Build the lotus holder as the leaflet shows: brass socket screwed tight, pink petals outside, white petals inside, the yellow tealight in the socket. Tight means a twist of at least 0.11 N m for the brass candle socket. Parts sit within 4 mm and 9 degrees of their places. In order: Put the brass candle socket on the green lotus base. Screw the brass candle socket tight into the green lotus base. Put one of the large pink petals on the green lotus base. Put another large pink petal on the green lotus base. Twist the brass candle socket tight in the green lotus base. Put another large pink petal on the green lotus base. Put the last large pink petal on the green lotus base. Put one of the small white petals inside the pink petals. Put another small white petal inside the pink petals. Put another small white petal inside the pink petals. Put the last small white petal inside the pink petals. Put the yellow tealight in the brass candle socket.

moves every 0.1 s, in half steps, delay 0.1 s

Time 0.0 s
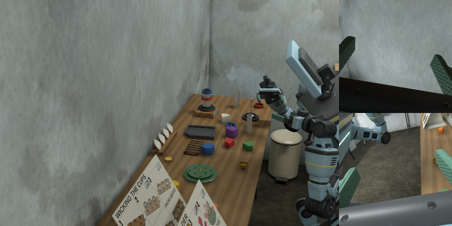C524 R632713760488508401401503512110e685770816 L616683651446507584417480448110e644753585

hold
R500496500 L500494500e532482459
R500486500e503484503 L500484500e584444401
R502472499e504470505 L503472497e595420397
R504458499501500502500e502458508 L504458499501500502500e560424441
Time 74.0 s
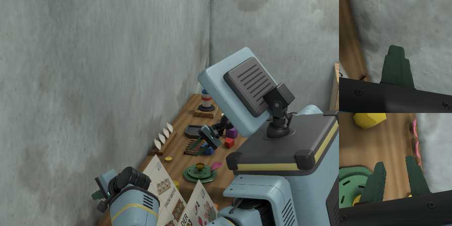C524 R519733658426566485433428516030e635696650 L434692519436557551455418536000e482676416

R473512525506508498500
R451524546511514498500
R430530564515522497500
R411538576519528497500
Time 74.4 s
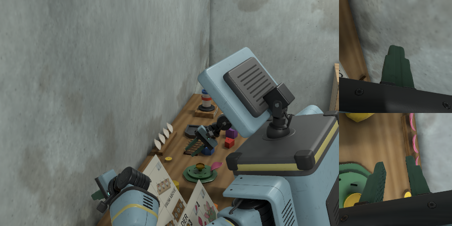C524 R511737665426567495433428517030e624701650 L434692519436557551455418536000e482676416

R406542582522530498500
R412548574519526497500
R426550559515520497500
R450544537509512499500
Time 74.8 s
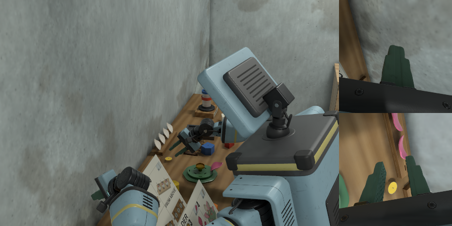C524 R491746681429568518435427520030e602707646 L434692519436557551455418536000e482676416

R472534516
R488516508
R497506502
hold
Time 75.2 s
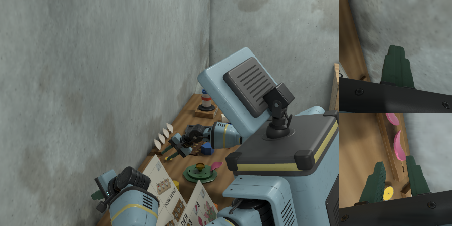C524 R486752684430568522435426520030e597708644 L434692519436557551455418536000e482676416

hold
R492506503500502500500
R482514505498504501500
R469522508498504501500
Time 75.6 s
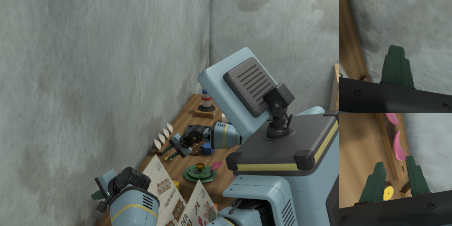C524 R485753684430568523436426521030e594709643 L434692519436557551455418536000e482676416

R464528511500504500500
R464530511
R470530512500502500500
R476524511
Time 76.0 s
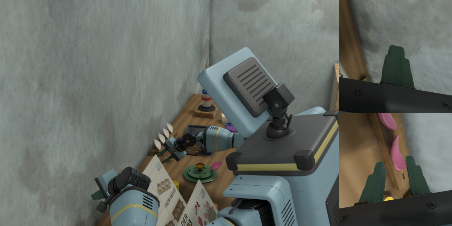C524 R476760687430567524436426522030e582709638 L434692519436557551455418536000e482676416

R483520506
R491508504
hold
R500500500
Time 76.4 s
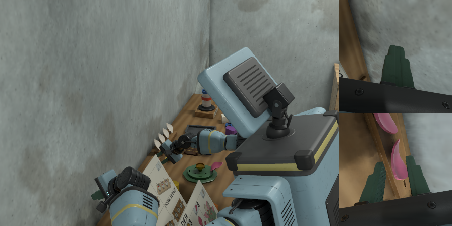C524 R474762688430567524436426523030e577708636 L434692519436557551455418536000e482676416

R500500500500500500470
hold
hold
hold
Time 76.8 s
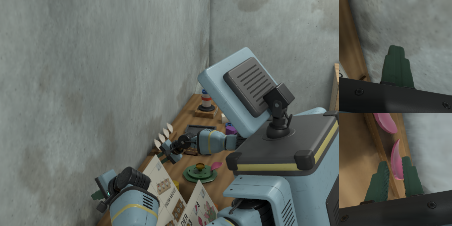C524 R474762688430567524436426522007e577708636 L434692519436557551455418536000e482676416

hold
hold
hold
R501500502500498500500
R501498502500496500500
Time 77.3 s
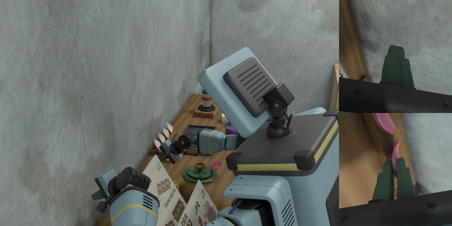C524 R474762688429567523437426522006e577708636 L434692519436557551455418536000e482676416

R500496500501502497500
R499492498501510497500
R499486498500506500500
R500482500500498500500
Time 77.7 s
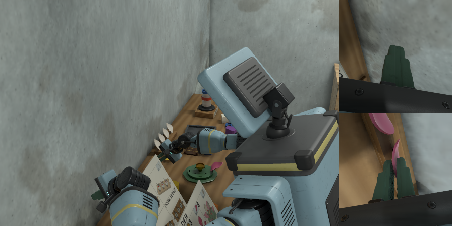C524 R474761688431568526436427524006e578708636 L434692519436557551455418536000e482676416

R498474501
R500476500500498500500
R500484500
hold
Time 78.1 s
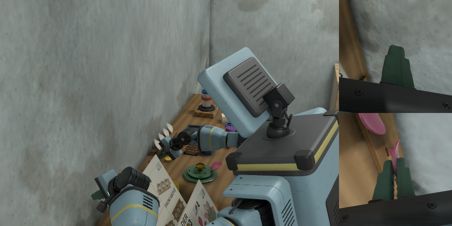C524 R474756688431568525436427523006e579706638 L434692519436557551455418536000e482676416

R500500500
hold
R500498500
R500490500
R500478500
R500462500
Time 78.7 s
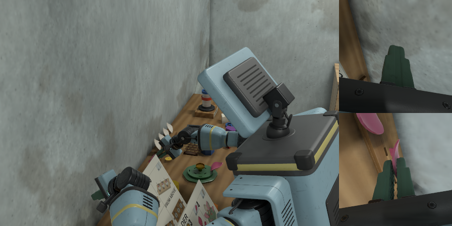C524 R474754688431568525436426523006e580706639 L434692519436557551455418536000e482676416

R499452498
R500458500
R500472500
R500488500498498501500
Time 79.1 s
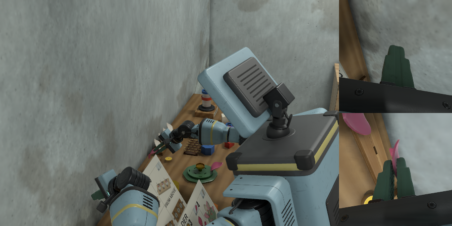C524 R474746688431568525436426523006e582703641 L434692519436557551455418536000e482676416

R500496500
hold
hold
hold
R500500500e504484509
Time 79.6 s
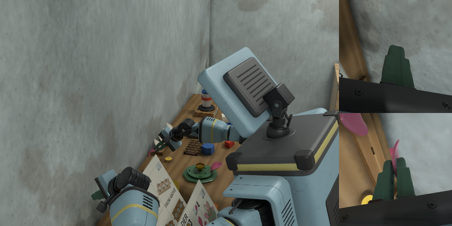C524 R474745688430568524436426523006e582702641 L434692519436557551455418536000e482676416

Re504474514
Re503472512
R499498498500500500500e501474509
Re501474509
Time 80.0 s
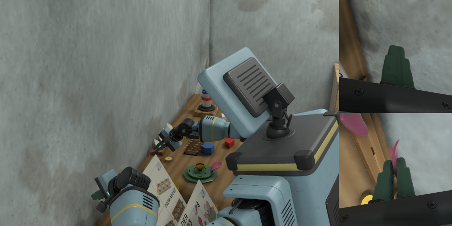C524 R474745688430568524436426523006e583697644 L434692519436557551455418536000e482676416

Re498474508
R500500500e498474508
Re497474507
Re496476505
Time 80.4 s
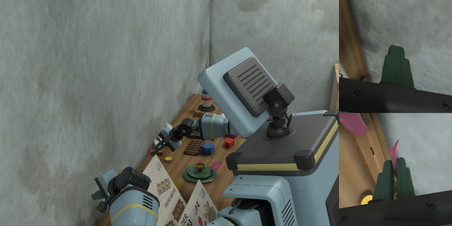C524 R474745688430568524436426522006e582691645 L434692519436557551455418536000e482676416

Re496474505
R500500500e495474503
Re496480500
hold
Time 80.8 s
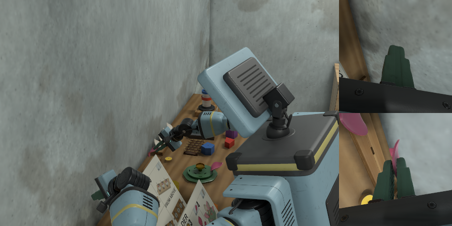C524 R474745688430568524436426522006e581686646 L434692519436557551455418536000e482676416

hold
hold
hold
R505488497500506500500
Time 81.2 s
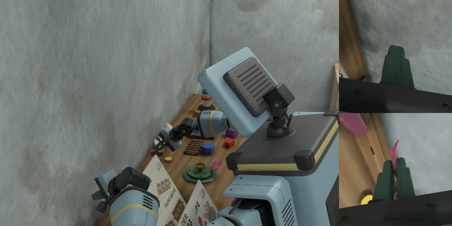C524 R474745688430568524436426522006e581686646 L434692519436557551455418536000e482676416

R512472492499512498500
R520450487497520495500e528460518
R529434482494526494500e535462520
R539416475493534493500e538454518
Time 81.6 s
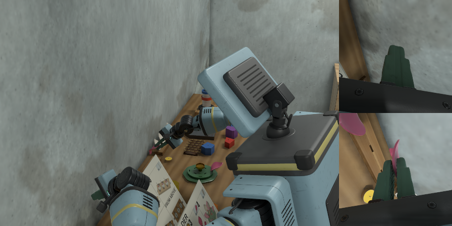C524 R477737686435569531438428530006e587679650 L434692519436557551455418536000e482676416

R550402470492542491500
R564406459495548492500
R580428446495552492500
R593456438497554492500
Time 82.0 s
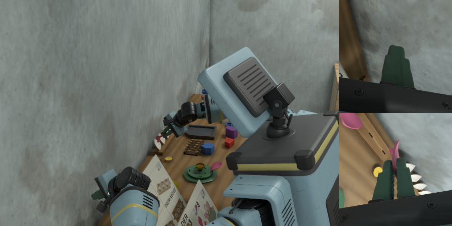C524 R489717679451573547448432552006e595668653 L434692519436557551455418536000e482676416

R601482432498552494500
R603518431502552496500
R599546436505554497500e500502500
R586576445505554497500e478514495
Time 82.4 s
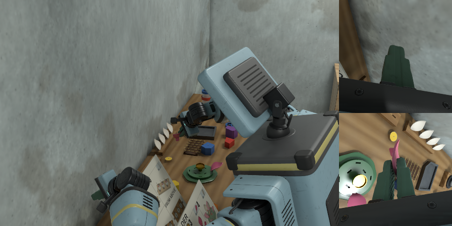C524 R511715664473573563471432567006e599667654 L434692519436557552455418536000e482676416

R572594453508550497500e464536492
R559608462508546497500e460554490
R548604471507540500500e461558487
R533594481506526501500
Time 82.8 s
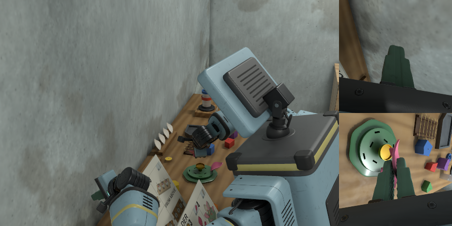C524 R525735655497569572496428569006e591676652 L434692519436557551455418536000e482676416

R518588488503512498500
R504566495502504499500
R502548499500502500500
R500526500
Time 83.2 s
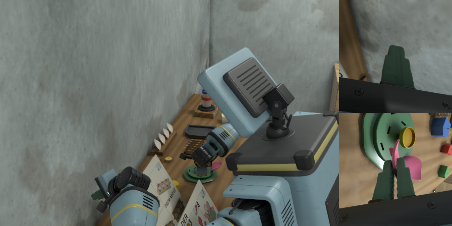C524 R529752653503567574502426567006e588685650 L434692519436557551455418536000e482676416

hold
R500502500
hold
hold
R498500501501498502500
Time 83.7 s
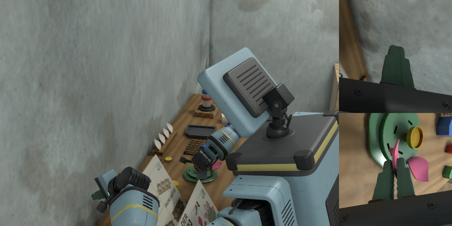C524 R529754653503567574503426567006e588685649 L434692519436557551455418536000e482676416

R494502502502498503500
R492504503502498503500
R492506503
R495508503
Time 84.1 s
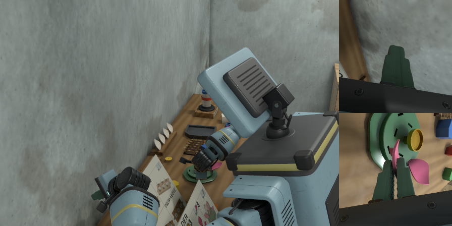C524 R527755654501567575503425567006e587686649 L434692519436557551455418536000e482676416

R500508504
R503506505
R505504504
R504504502
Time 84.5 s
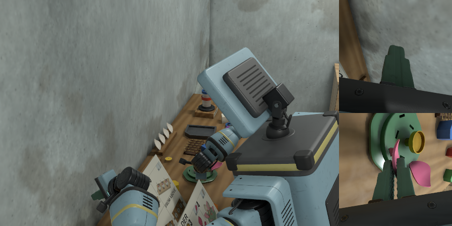C524 R527756655501567575503425567006e588686649 L434692519436557551455418536000e482676416

R501506502
R501506502
R500508500
R500510500
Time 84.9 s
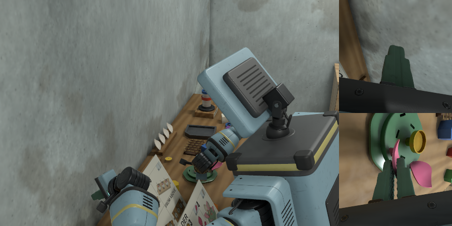C524 R528757655501567575503425566006e588687649 L434692519436557551455418536000e482676416

R500512500
R500512500
R500510500
R500510500
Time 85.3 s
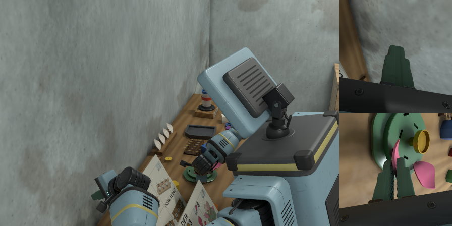C524 R528760655501567575503425567006e588688649 L434692519436557551455418536000e482676416

R500508500
hold
hold
R500506500
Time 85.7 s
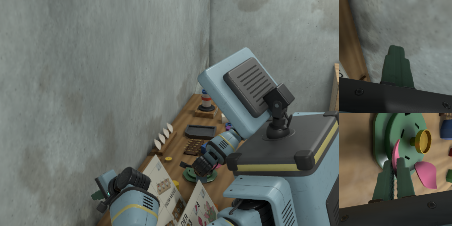C524 R528760655501566575503425566006e587689648 L434692519436557551455418536000e482676416

R500500500
hold
hold
R500502500500500500500
hold
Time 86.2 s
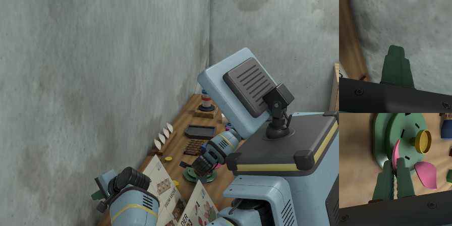C524 R528760655501566575503425566006e587689649 L434692519436557551455418536000e482676416

hold
R500502500498500501520
hold
hold
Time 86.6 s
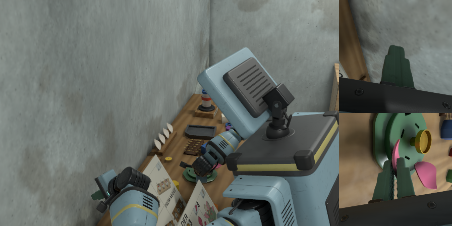C524 R528760655501566575503425566020e587689649 L434692519436557551455418536000e482676416

hold
R501496497
R500488488
R498474478497500499500
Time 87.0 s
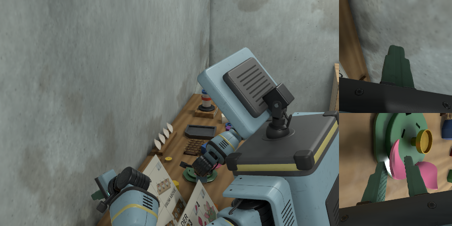C524 R528760654501567575504425566026e587688649 L434692519436557551455418536000e482676416

R498454468492500498500
R501438483481500500500
R501430521463500502500
R503432553451500501534
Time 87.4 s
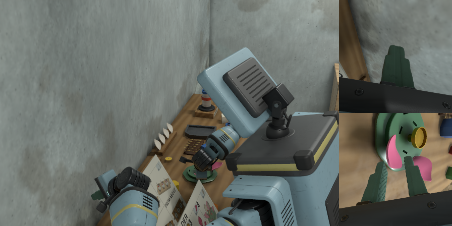C524 R528749650501574567503433574026e593681652 L433692519436557552455418535000e482676416

R503438567443500501500
R502462570440500503500
R501498571443500504500
R500528567450500504500
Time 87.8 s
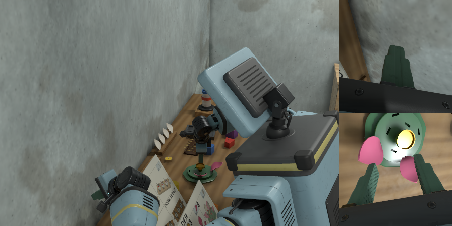C524 R529739665501595531504469595060e605676655 L434692519436557551455418536000e482676416

R502540558459500503500
R502536544469500503500
R501524528481500503500
R500512514491500501500
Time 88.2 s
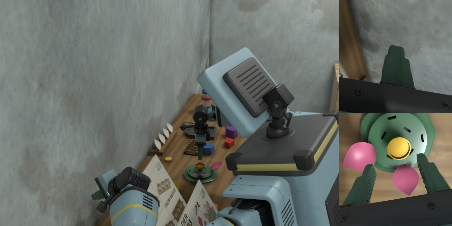C524 R529747676500600502504498600060e603680654 L434692519436557551455418536000e482676416

R499506506497500499500
R501502502
hold
hold
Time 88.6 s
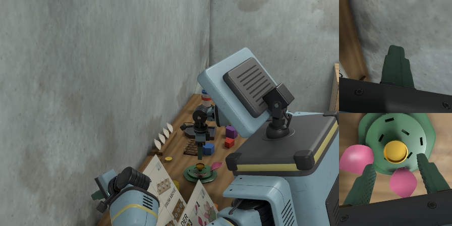C524 R529748677500600499504501600060e602681654 L434692519436557551455418536000e482676416

R503512501
R503526501
R504540500
R502546499
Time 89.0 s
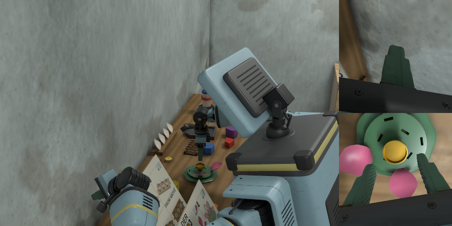C524 R529752677500600500504500600060e602683654 L434692519436557551455418536000e482676416

R503548501
R500544500
R500538500
R500530500
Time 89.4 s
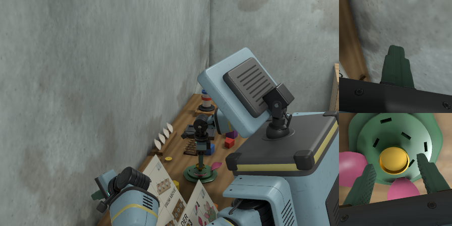C524 R530761677500600499504501600060e601687653 L434692519436557551455418536000e482676416

R500516500
R500504500
hold
R500500500502500499460
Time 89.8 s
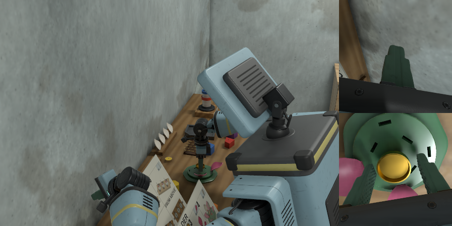C524 R530764677500600500504500600060e600688653 L434692519436557551455418536000e482676416

R500500500502500499460
R500500500500500500460
R499500503500500500490
R499498503500500500490
R499496503500500500490
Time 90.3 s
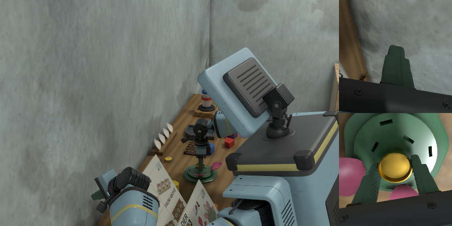C524 R530764677501600500504500600044e600688653 L434692519436557551455418536000e482676416

R499492503
R499486503
R499482503
hold
R499486498e501486502
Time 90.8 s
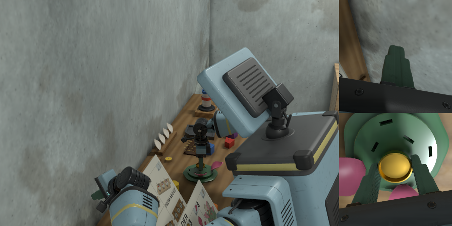C524 R530763678501600500504500600044e600687653 L434692519436557551455418536000e482676416

hold
R500484500
R500486500
hold
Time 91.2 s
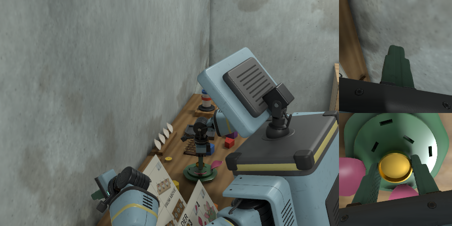C524 R530762677501600500504500600044e600686653 L433692519436557551455418536000e482676416

hold
hold
R499494498500514500500
R501494497500530500500
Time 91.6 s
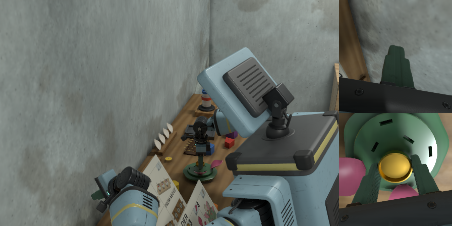C524 R530762677501600500508500600044e600686653 L434692519436557551455418536000e482676416

R502492499498544501500
R502492499498554501500
R500494500500562500500
R500494500499568498500
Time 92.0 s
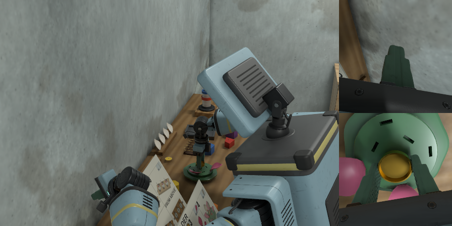C524 R530762677500600500546500589044e601686653 L434692519436557551455418536000e482676416

R500492500499570498500
R501492497499570498500
R501494497500568500500
R501494497500568500500
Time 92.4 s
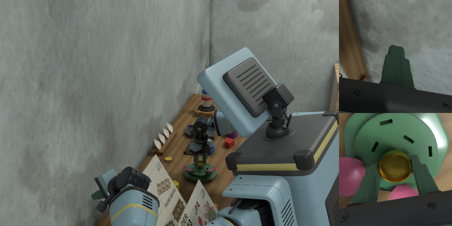C524 R530762677500600500585500553044e601687653 L434692519436557551455418536000e482676416

R502492499497570499500
R500492500497570499500
R500492500500566500500
R499492498500560500500
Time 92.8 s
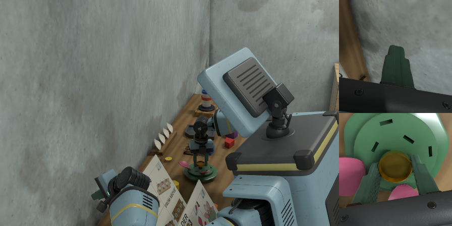C524 R530762677500600500600500504044e601687653 L434692519436557551455418536000e482676416

R501492497500548500500
R502494499500534500500
R500498500500518500500
R500502500
